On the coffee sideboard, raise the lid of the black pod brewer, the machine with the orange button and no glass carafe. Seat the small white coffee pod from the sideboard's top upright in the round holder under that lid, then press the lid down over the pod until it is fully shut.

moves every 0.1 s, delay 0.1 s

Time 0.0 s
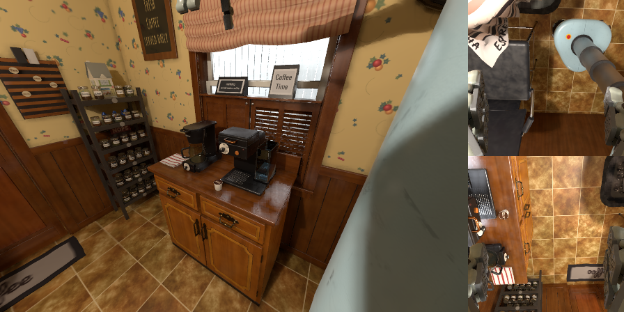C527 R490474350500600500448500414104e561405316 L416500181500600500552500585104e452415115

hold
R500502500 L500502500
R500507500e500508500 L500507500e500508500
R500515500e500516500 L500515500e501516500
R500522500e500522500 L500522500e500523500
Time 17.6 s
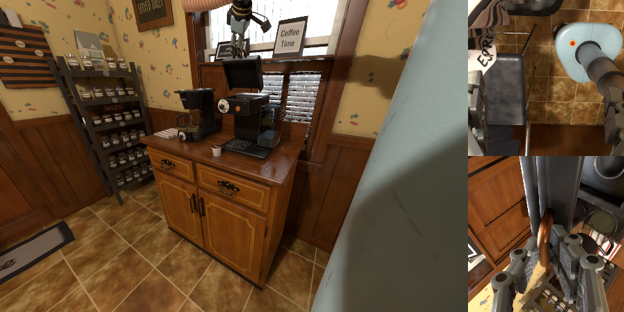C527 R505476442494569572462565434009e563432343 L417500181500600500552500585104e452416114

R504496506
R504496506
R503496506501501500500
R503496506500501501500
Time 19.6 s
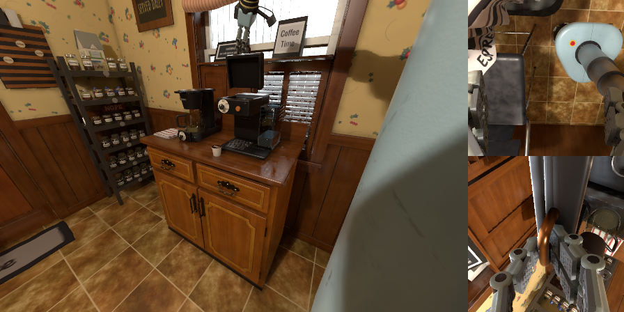C527 R511471451490574566459558429010e556432344 L417500181500600500552500585104e452417114

R504499507
R504499507
R504499508
R504499508
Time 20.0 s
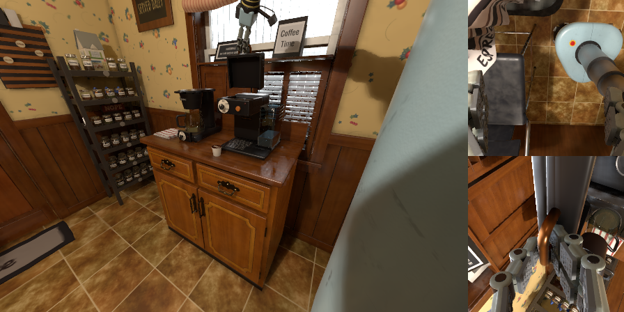C527 R512470453490575566459557429010e554432345 L417500181500600500552500585104e452417114

R504499507
R504500507502502499500
R504500507
R504500507502501499500
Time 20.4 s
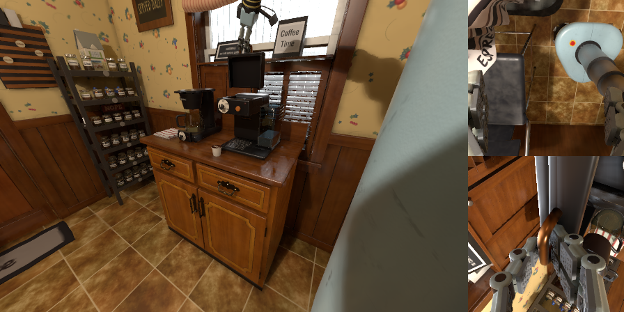C527 R513469455491574566459558429011e553433346 L417500181500600500552500585104e452417114

R504500507502501499500
R505500507
R504500507502502499500
R504501507
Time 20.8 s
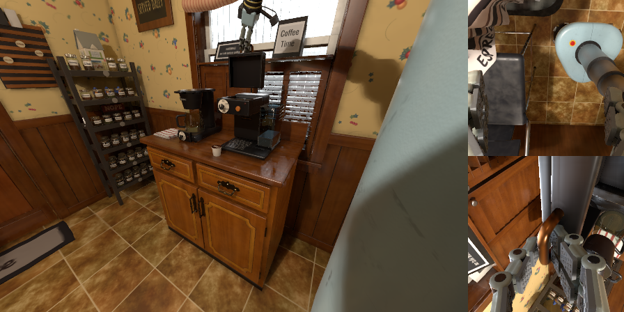C527 R514469457491574567459559430011e552433346 L417500181500600500552500585104e452417114

R504501507502501499500
R504501508
R504501508502501499500
R504501507
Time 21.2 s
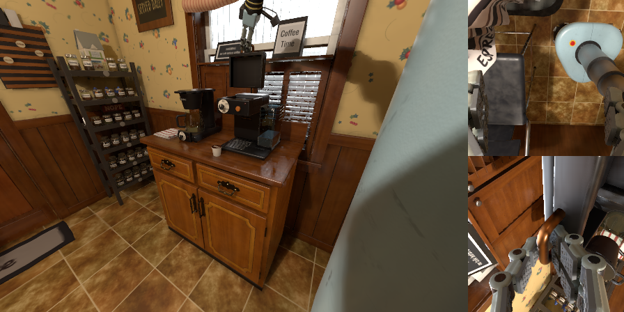C527 R515468459491573568460560431012e550434347 L417500181500600500552500585104e452417114

R504501507
R504501507501502499500
R504501507502502499500
R504501508
